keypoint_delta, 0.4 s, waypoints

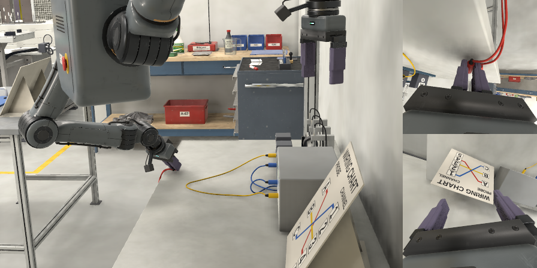R 246 190 1157, 0 100 0, -37 0 93, 94. L -115 619 1883, 42 73 55, -80 0 61, 14. Base. Camera 643, -1 26 97, 100 3 0

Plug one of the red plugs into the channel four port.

R500500500 L522486493512507483489507497 B500500500
